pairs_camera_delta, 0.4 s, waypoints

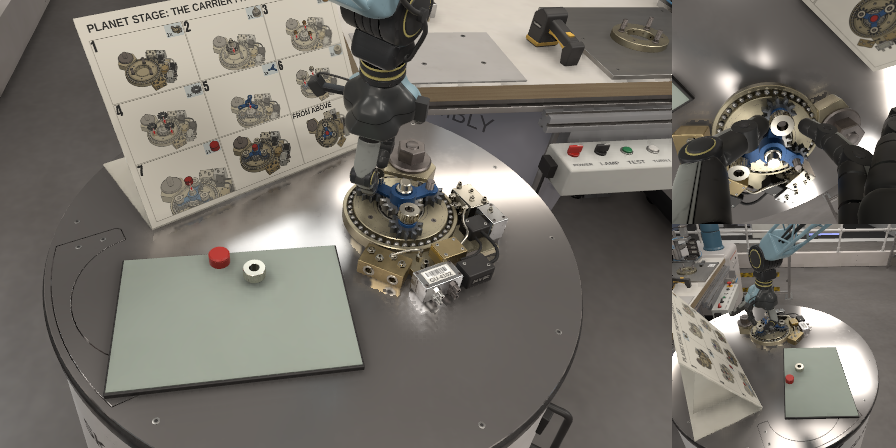R 62 -84 857, 1 62 79, 37 -73 57, 35, tips 0 -31 175, 30 121 160, 0 28 178, -30 124 157. Base. Camera 584, 7 -74 -67

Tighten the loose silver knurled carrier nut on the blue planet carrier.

position x=+0 y=+2 z=+2 rotation rx=+0.4 ry=-1.9 rz=-1.4 grip=-1 thumb thumb_x=+0 thumb_y=+0 thumb_z=+0 index index_x=+0 index_y=+4 index_z=-4 middle middle_x=+0 middle_y=+0 middle_z=+0 ring ring_x=+0 ring_y=+0 ring_z=+0 | base forward=+0 left=+0 turn_left=+0.0
